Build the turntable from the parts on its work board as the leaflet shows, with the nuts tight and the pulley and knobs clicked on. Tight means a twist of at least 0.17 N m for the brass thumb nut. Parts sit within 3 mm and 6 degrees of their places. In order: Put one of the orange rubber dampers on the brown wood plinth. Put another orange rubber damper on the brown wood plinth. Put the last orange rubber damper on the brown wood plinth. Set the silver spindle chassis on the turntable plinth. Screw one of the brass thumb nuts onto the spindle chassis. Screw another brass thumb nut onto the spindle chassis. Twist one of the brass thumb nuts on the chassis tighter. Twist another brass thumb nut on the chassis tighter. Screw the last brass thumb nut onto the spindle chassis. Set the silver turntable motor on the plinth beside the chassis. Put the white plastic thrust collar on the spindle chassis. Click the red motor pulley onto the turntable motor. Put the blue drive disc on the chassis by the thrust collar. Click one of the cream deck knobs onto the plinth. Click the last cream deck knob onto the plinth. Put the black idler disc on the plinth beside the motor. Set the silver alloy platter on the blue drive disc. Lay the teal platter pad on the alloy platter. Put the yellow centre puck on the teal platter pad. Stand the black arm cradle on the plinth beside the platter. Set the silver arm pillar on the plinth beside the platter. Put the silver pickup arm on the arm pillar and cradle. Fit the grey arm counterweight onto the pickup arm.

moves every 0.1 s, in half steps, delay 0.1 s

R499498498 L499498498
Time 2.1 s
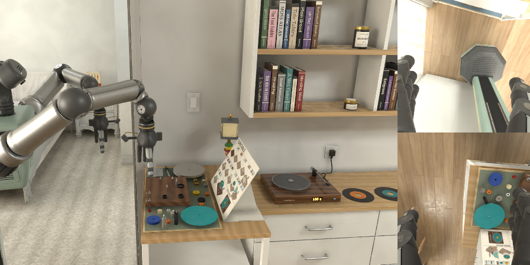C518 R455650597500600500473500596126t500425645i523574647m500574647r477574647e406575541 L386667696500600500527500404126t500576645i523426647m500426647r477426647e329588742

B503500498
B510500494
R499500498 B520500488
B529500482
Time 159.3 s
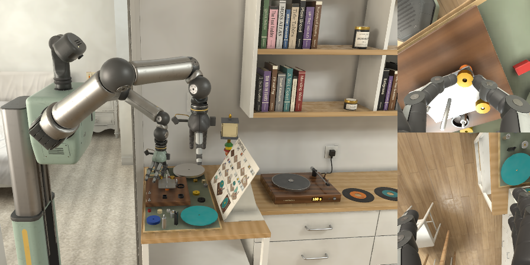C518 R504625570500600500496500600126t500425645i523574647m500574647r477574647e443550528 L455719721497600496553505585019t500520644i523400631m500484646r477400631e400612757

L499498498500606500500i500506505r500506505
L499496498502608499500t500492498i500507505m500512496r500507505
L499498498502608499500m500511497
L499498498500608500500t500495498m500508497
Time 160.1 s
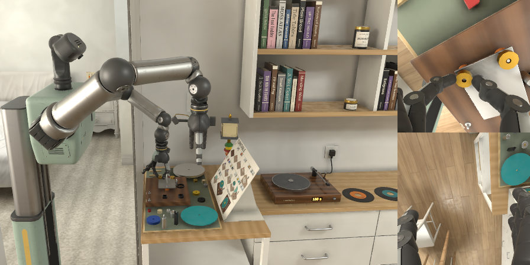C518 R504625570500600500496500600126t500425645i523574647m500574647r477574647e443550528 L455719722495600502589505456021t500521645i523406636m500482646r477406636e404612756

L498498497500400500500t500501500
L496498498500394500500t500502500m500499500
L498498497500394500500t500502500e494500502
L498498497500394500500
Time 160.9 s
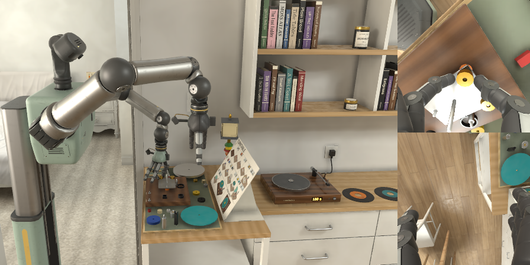C518 R504625570500600500496500600126t500425645i523574647m500574647r477574647e443550528 L455719721498600495548505587026t500523645i523405635m500480646r477405636e401612757

L499498498500394500500m500500501
L499498498500400500500t500496499i500498498m500505499r500496496
L497498500500438500500t500492498i500505504m500511496r500501501
Lt500489497i500506505m500515495r500505504
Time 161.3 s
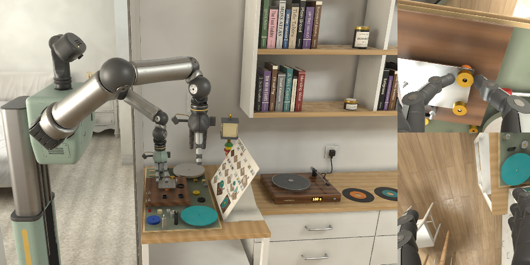C518 R504625570500600500496500600126t500425645i523574647m500574647r477574647e443550528 L455719721501600495477505597023t500522645i523399630m500482646r477401632e398612758

L498498497i500506505r500506505
Lt500490497i500506505m500513496r500506505
Lt500490497i500507505r500506504
L498498497500500500500i500507504
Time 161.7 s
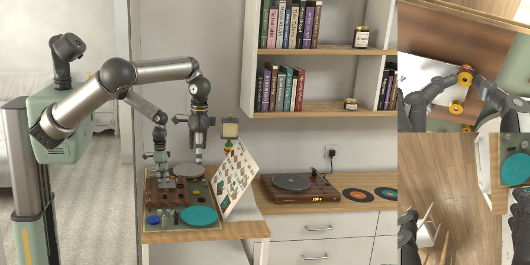C518 R504625570500600500496500600126t500425645i523574647m500574647r477574647e443550528 L455719721502600495473505596018t500520644i523406636m500484645r477407637e398612758

L498498497500524500500t500491497i500507504m500511496r500502501
L496498498500566500500i500507504m500510496
L497500500500598500500t500494499i500507504m500505499
L497502500500606500500t500496499i500507504m500502500r500495497
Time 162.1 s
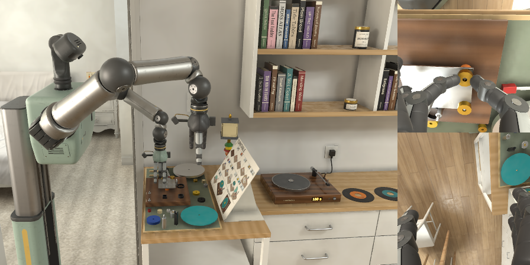C518 R504625570500600500496500600126t500425645i523574647m500574647r477574647e443550528 L455718721500600495505505600013t500518644i523415641m500487644r477415643e398612758

L497502500502608499500t500497500i500502501m500501501r500493496
L496502498502608499500t500498499i500497498m500501500r500492495e521498494
L496502498503608500500t500499500i500492496m500501500r500492495
L496502498501608502500i500490494m500501500r500493495
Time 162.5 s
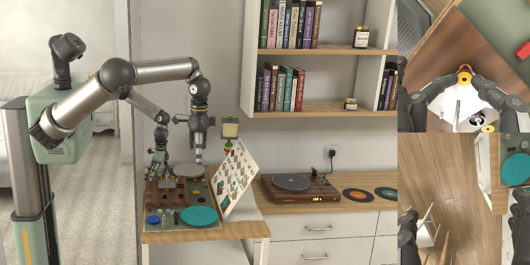C518 R504625570500600500497500600126t500425645i523574647m500574647r477574647e443550528 L455718721497600496575505566017t500520645i523417643m500484646r477410639e401612757

L496502498501606502500t500499500i500491494m500501500r500494495
L497502500500608500500i500493495m500501500r500495496
L497502500500608500500t500499500i500499499m500501500r500499499
L497500500502608499500t500499500i500504503m500501500r500501501e510496497
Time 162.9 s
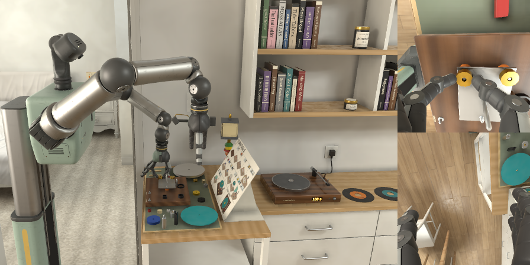C518 R504625570500600500496500600126t500425645i523574647m500574647r477574647e443550528 L455719721495600500599505491020t500520645i523407636m500482646r477405636e404612756

L496500498502558499500t500501500m500501500
L496500498500474500500m500500499
L496500498500414500500t500501500m500499500
L497498500500394500500t500501500
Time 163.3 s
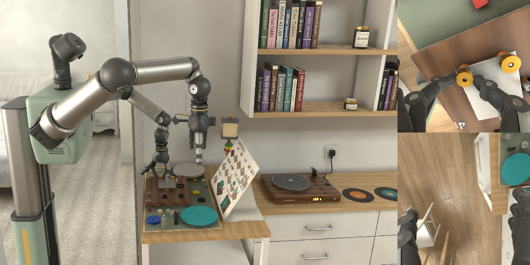C518 R504625570500600500496500600126t500425645i523574647m500574647r477574647e443550528 L455719721495600501597505476022t500522645i523411639m500482646r477406637e404611756

L499498498500394500500t500503499m500497500
L499498498500392500500e498496501
L500498500500394500500t500502499
L502496499500392500500t500501500i500496497r500497498
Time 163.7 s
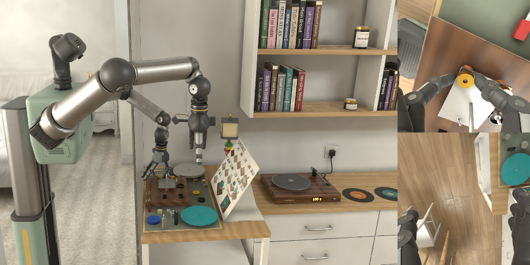C518 R504625570500600500496500600126t500425645i523574647m500574647r477574647e443550528 L455719721496600497585505553027t500524645i523411640m500480646r477406637e402612756

L498498497500392500500i500491494m500499500r500494495
L498498497500392500500t500499500i500489492m500499500r500495496
L499496498500394500500t500497500i500490492m500502500r500492493
L499496498500394500500t500496500
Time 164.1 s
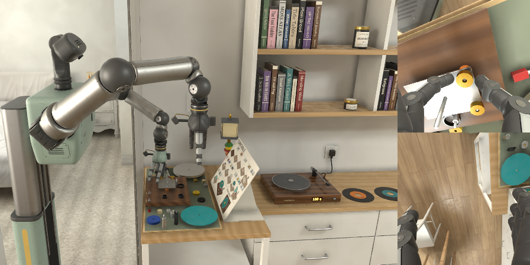C518 R504625570500600500496500600126t500425645i523574647m500574647r477574647e443550528 L455719721499600495521505598028t500525645i523401633m500479646r477403634e400612757

L499498498500440500500t500496500
L499500498500526500500m500504499r500498498
L499498498500586500500t500494498i500500499m500509497r500501500
L497498500502604499500t500491497i500503503m500515495r500504503e519494495
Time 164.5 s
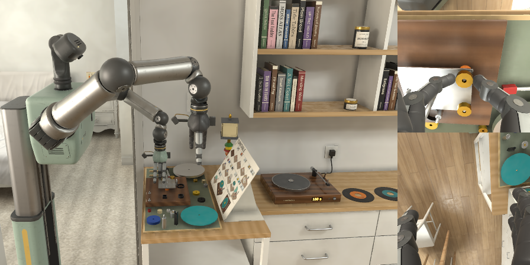C518 R504625570500600500496500600126t500425645i523574647m500574647r477574647e443550528 L455719721500600495505505600022t500522645i523401632m500482646r477400632e398613758

L497498500502606499500t500491497i500506505r500506505
L497496500500608500500t500491497i500506504m500514495r500505504
L497498500500608500500i500506504r500503502
L499498498500606500500i500504503r500503502
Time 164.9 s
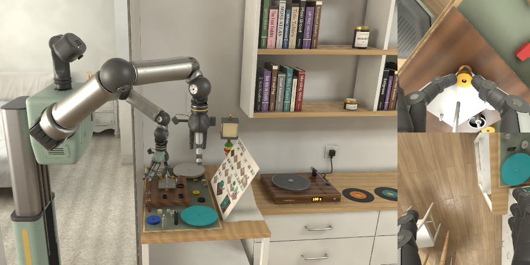C518 R504625570500600500497500600126t500425645i523574647m500574647r477574647e443550528 L455719721496600496575505565018t500520644i523408638m500484645r477408638e401612757

L499496498500606500500i500506504
L499496498502606499500r500503502
L499496498502608499500t500496499i500502501m500507498r500501501e516494495
L497496500500608500500t500499500i500496497m500501500r500499499
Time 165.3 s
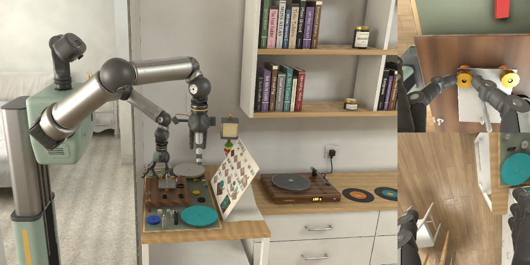C518 R504625570500600500496500600126t500425645i523574647m500574647r477574647e443550528 L455719722495600500600505492018t500520644i523414642m500484645r477411640e403612756

L497498500500558500500t500501500m500499500
L498498497500474500500r500499499
L498498497500414500500t500501500i500499499m500499500
L498498497500396500500m500499500
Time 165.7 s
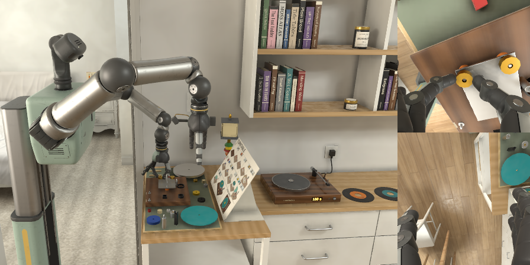C518 R504625570500600500496500600126t500425645i523574647m500574647r477574647e443550528 L455719721495600501597505476022t500521645i523409639m500482646r477410639e404611756

L498496497500394500500t500501499
L499496498500394500500m500499499
L499498498500394500500e494498502
L500498497500394500500t500501500i500494496m500498500r500494496
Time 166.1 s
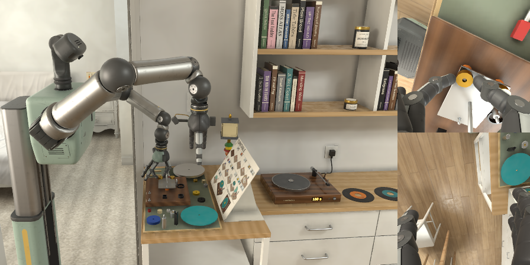C518 R504625570500600500496500600126t500425645i523574647m500574647r477574647e443550528 L455719721496600497585505553023t500522644i523410638m500481645r477410639e402612756

L500498497500392500500t500501501i500492495m500498501r500492494
L499498498500394500500i500493495
L497498500500394500500t500499501i500492494m500501501r500493494
L498498497500392500500t500499500m500501500
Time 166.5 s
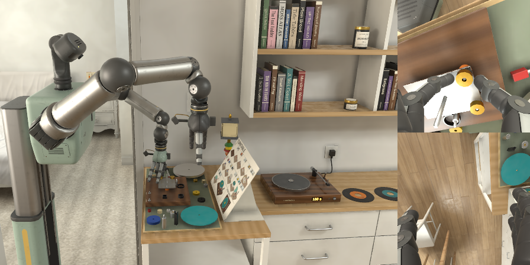C518 R504625570500600500496500600126t500425645i523574647m500574647r477574647e443550528 L455719721499600495521505598027t500524645i523402634m500479646r477405635e400612757

L496500498500440500500t500496499i500498498m500507498r500495495
L496498498500526500500t500498500i500499499m500502500r500496497
L499498498500586500500t500498500m500502500r500498498e519496495
L499498498500606500500t500494499i500499499m500508498r500500499
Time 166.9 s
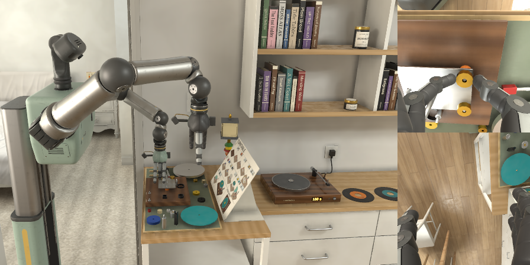C518 R504625570500600500496500600126t500425645i523574647m500574647r477574647e443550528 L455719721500600495504505600023t500522645i523401632m500481646r477400631e398613758

L499498498502608499500t500490497i500503503m500514495r500505504
L496498498502608499500i500506505r500506505
L496496498500608500500t500491497i500507505m500513495r500506505
L496496498500606500500t500492497i500506505m500511496r500506505
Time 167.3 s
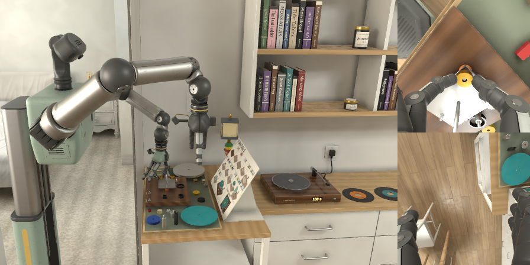C518 R504625570500600500496500600126t500425645i523574647m500574647r477574647e443550528 L455719721497600497575505566018t500520644i523404635m500484646r477403634e401612757

L497496500500608500500t500493498i500505503m500510497r500507505e521492494
L497496500502608499500i500506504m500508497r500507504
L499496498502608499500t500497499i500502501m500504499r500501501
L499498498500608500500t500501500i500497498m500501500r500495497
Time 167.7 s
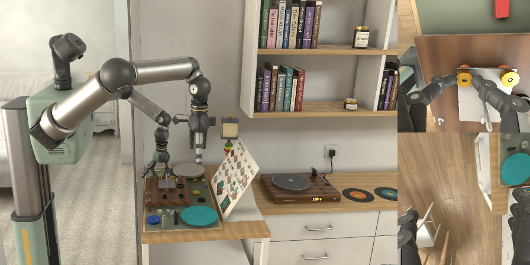C518 R504625570500600500496500600126t500425645i523574647m500574647r477574647e443550528 L455719721496600500600505491018t500520645i523411640m500484646r477412640e404611756

L499498498500558500500m500500499
L500498497500474500500t500501500m500500499
L500498497500414500500t500501500m500499500
L500498497500394500500m500499500
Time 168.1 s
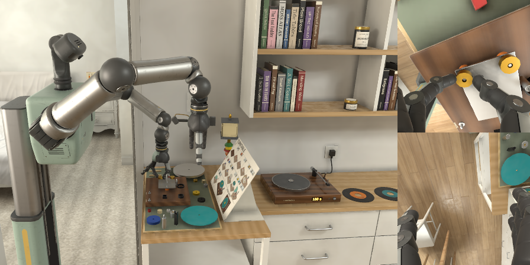C518 R504625570500600500496500600126t500425645i523574647m500574647r477574647e443550528 L455719721495600501597505476022t500522645i523408638m500482646r477406636e404611756

L498498497500394500500t500502500m500499500
L498498497500392500500
L499498498500394500500t500501500e494498502
L499498498500394500500i500495496m500498500r500496497
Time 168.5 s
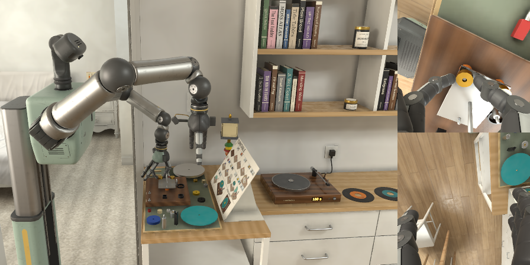C518 R504625570500600500496500600126t500425645i523574647m500574647r477574647e443550528 L455719721496600497584505553024t500523645i523408638m500481646r477406636e402612756

L499498498500394500500i500493495
L497498500500394500500i500493495r500496497
L497498500500392500500t500497500i500493494m500502501r500494494
L499498498500392500500t500497499i500496497m500503499r500495496
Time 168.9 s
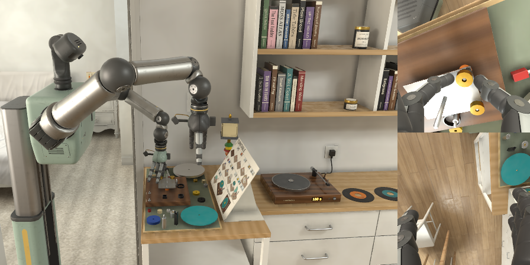C518 R504625570500600500496500600126t500425645i523574647m500574647r477574647e443550528 L455719721499600495520505598026t500523645i523401632m500479646r477402633e400612757

L498498497500418500500t500499500i500497497m500500501r500496496
L498498497500462500500m500500501
L499498498500490500500t500496499i500500499m500505499r500499499
Lt500492498i500506505m500512496r500505504
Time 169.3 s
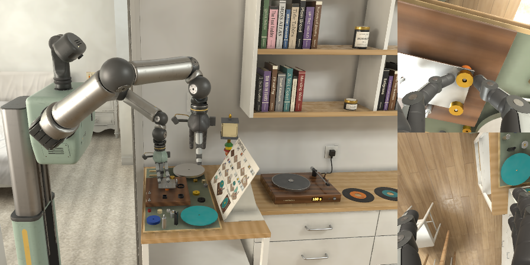C518 R504625570500600500496500600126t500425645i523574647m500574647r477574647e443550528 L455719721501600495473505596024t500522645i523398630m500480647r477399630e398613758

Lt500489497m500516494r500506505
L498496497500524500500t500491497i500506505m500513495r500506505
L498496497500566500500t500491497i500506505r500506505e513494497
L498498497500596500500t500493498i500507505m500510497r500507505
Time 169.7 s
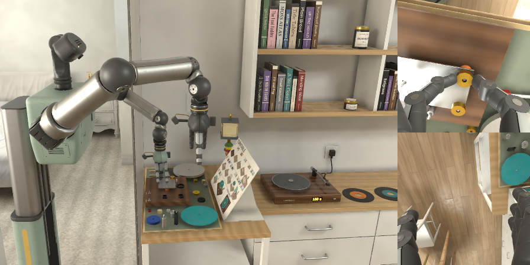C518 R504625570500600500496500600126t500425645i523574647m500574647r477574647e443550528 L455719721501600495486505599018t500520644i523404635m500484646r477404635e398613758

L499496498502608499500t500494498i500507504m500508497r500507505
L497496500502610499500i500507504m500507498r500507504
L497496500500608500500t500495499i500507504m500506498r500506504
L497496500500606500500t500496499i500506504r500504502
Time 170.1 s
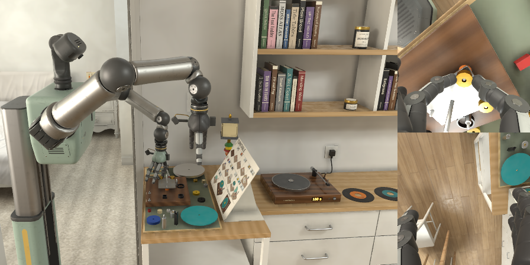C518 R504625570500600500496500600126t500425645i523574647m500574647r477574647e443550528 L455719721497600496561505579019t500520644i523413640m500483646r477412640e400612757

L499498498500606500500i500504502m500506498e521496494
L499498498502608499500t500497499i500499500m500505499r500500499
L497498500502606499500i500496498m500504499r500498498
L497498500500606500500t500499499i500498499m500502499r500499499
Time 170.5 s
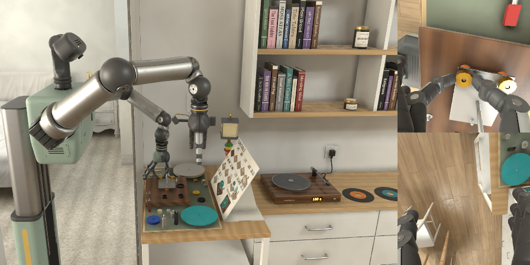C518 R504625570500600500496500600126t500425645i523574647m500574647r477574647e443549528 L455719721495600499599505511020t500520645i523416642m500482646r477415641e403612756

L497498500500606500500t500499500i500502501m500501500r500500501
L499498498500560500500t500501500m500499500
L499498498500474500500i500502501
L499498498500414500500t500501500m500499500e506498498
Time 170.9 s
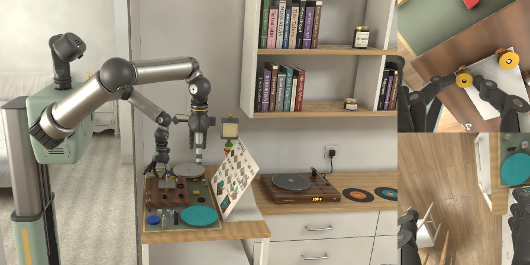C518 R504625570500600500496500600126t500425645i523574647m500574647r477574647e443550528 L455719722495600502591505459022t500521645i523416642m500481647r477414641e404612756

L498496497500394500500t500501500m500499500r500501500
L499496496500394500500t500503500m500498500
L498498497500392500500t500502500m500498500
L497498500500392500500
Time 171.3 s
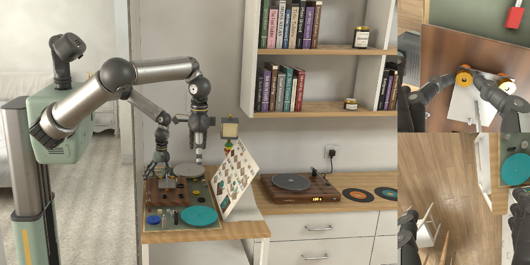C518 R504625570500600500496500600126t500425645i523574647m500574647r477574647e443550528 L455719721495600498593505535025t500523645i523417643m500480647r477415642e403612756

L496498498500394500500i500491494m500498500r500491495
L499496498500394500500i500487492r500488492
L497498500500392500500i500487491r500488491
L497498500500394500500t500496500i500488490m500504500r500490492
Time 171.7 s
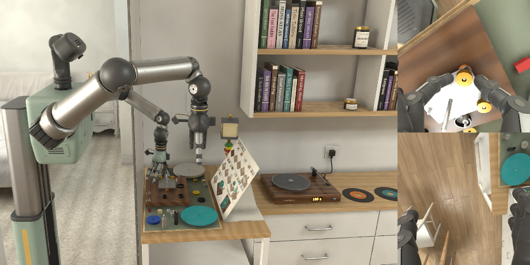C518 R504625570500600500496500600126t500425645i523574647m500574647r477574647e443550528 L455719721498600495539505592028t500524645i523407637m500478647r477406636e400612757

L499498496500394500500t500497499i500494494m500505499r500492493e498496501
L499498496500442500500t500499500i500494494m500501500r500493494
L499496498500526500500t500499500m500502500
L496498498500586500500t500495499i500496496m500507498r500497498
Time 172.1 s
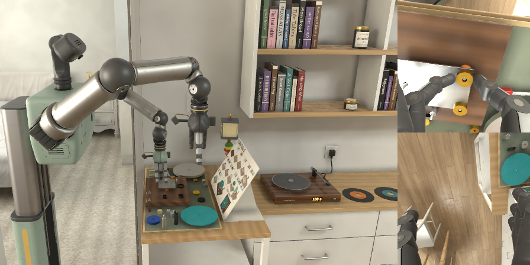C518 R504625570500600500497500600126t500425645i523574647m500574647r477574647e443550528 L455719721501600495488505599024t500522645i523403634m500481647r477401632e398612758

L498498497500606500500t500490497i500499500m500514495r500501501
L499498498500608500500t500489496i500503502m500515494r500506504
L499498498500606500500t500492497i500505504m500511496r500507505
L499498498502606499500t500493498i500506505m500509497r500506505
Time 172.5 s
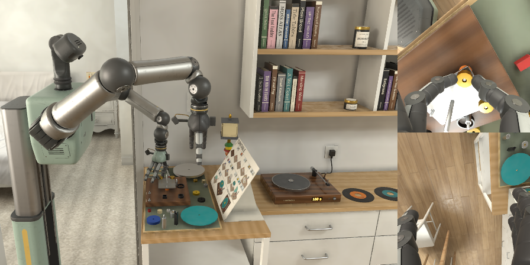C518 R504625570500600500496500600126t500425645i523574647m500574647r477574647e443550528 L455719721497600496560505579018t500520644i523404635m500484646r477404634e400612757

L499496498502608499500t500494499i500507505m500508498r500507504e522496493
L498496497500606500500t500495499i500504503m500507498r500507504
L498498497500608500500r500506504
L498500497500608500500t500497499m500503499r500499500
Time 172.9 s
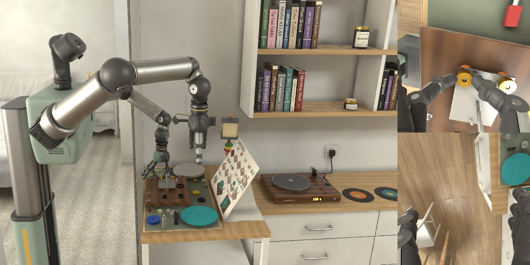C518 R504625570500600500496500600126t500425645i523574647m500574647r477574647e443550528 L455719721495600499599505512019t500520645i523410639m500483646r477412640e403612756

L498500497502606499500t500500499i500499499m500501500r500496498
Lt500501500m500499500
L499498498500474500500t500501500
L499498498500414500500t500501500m500499500
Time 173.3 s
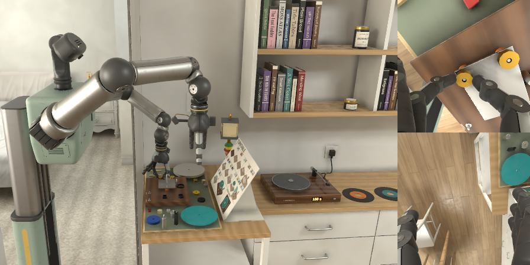C518 R504625570500600500496500600126t500425645i523574647m500574647r477574647e443550528 L455719721496600502591505459021t500521645i523412641m500482646r477409638e404612756

L497498500500392500500t500502500m500499500e500498500
L499498498500392500500t500503500i500496497m500498500
L499498498500394500500t500503500
L497498500500392500500t500501500m500498500r500498499
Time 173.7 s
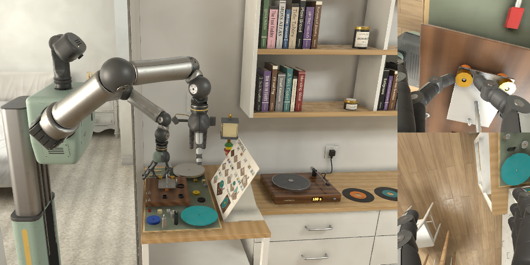C518 R504625570500600500496500600126t500425645i523574647m500574647r477574647e443550528 L455719721495600498593505535025t500523645i523413641m500480647r477409638e403612756

L499498498500392500500i500492494m500498500r500494495
L500498497500394500500i500486489r500492494
L498498497500396500500r500493494
L498498497500394500500t500497500i500487490m500503500r500493494
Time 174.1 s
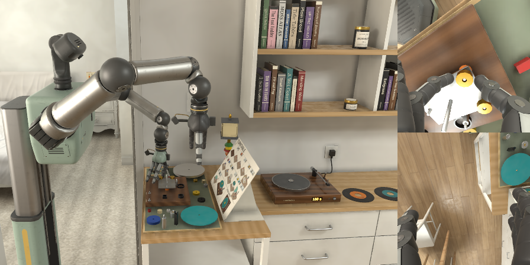C518 R504625570500600500496500600126t500425645i523574647m500574647r477574647e443550528 L455719721498600495539505592028t500524645i523408638m500478647r477402634e401613757

L498498497500394500500t500498499m500504499r500497497e493496503
L498498497500440500500t500494498i500496496m500509497r500501501
L500496497502526499500t500500501i500496497m500502500r500499499
L499498498500586500500t500497499i500498498m500503499r500499500
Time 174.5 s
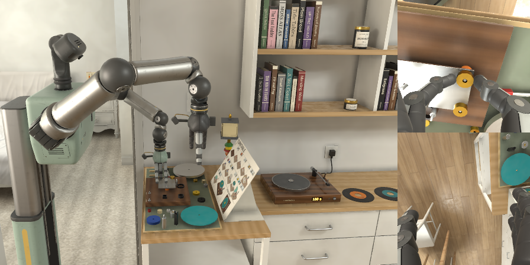C518 R504625570500600500496500600126t500425645i523574647m500574647r477574647e443550528 L455719721500600495487505599021t500522644i523401632m500483645r477399631e398612758

L499498498500608500500t500494498i500499499m500508497r500504503
L499498498500608500500t500489497i500503503m500514495r500506505
L499498498500606500500i500506504r500508507
L499496498500608500500t500491497i500506505m500513495r500505504e521496494
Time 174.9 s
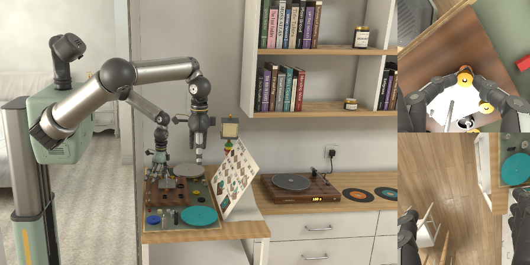C518 R504625570500600500496500600126t500425645i523574647m500574647r477574647e443550528 L455719721497600496561505579018t500520644i523403634m500484645r477405636e401613757

L497496500500608500500t500491497i500506504m500514495r500504503
L497496500502608499500i500507504
L497496500502606499500i500506504r500503502
L499496498500606500500t500496499i500501500m500507498r500501500
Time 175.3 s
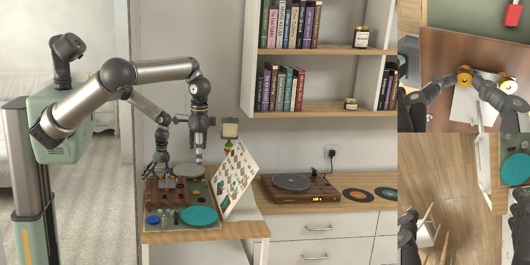C518 R504625570500600500496500600126t500425645i523574647m500574647r477574647e443550528 L455719721495600500599505511018t500520644i523412640m500484645r477410639e403612756

L499498498500606500500t500499500i500496497m500500499r500498499
L499498498500560500500t500501500i500495497m500499500e509494498
L499496498500472500500i500497498r500499499
L499496498500414500500t500502500i500499499m500499500r500499500
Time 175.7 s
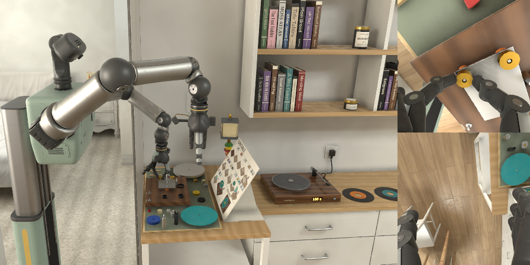C518 R504625570500600500496500600126t500425645i523574647m500574647r477574647e443550528 L455719721495600502591505460020t500520644i523409638m500483645r477409638e405612756

L497498500500394500500m500499500
L496498498500392500500t500502500i500499500r500500501
L498498497500392500500m500500499r500500501
L499498498500394500500t500501500i500497498m500499500r500497498e494498502
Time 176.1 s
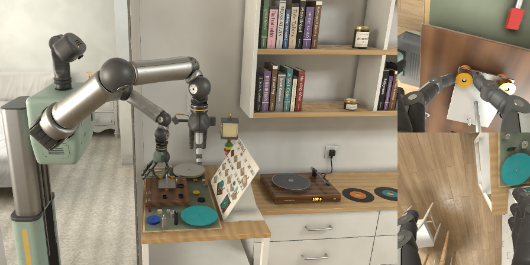C518 R504625570500600500496500600126t500425645i523574647m500574647r477574647e443550528 L455719721495600498593505535024t500523645i523407637m500481646r477408638e403612756

L500498497500392500500i500494495m500497501r500493494
L499498496500394500500i500496497r500492494
L498498497500394500500i500497497r500495496
L497498500500392500500t500497500i500492493m500502500r500493494
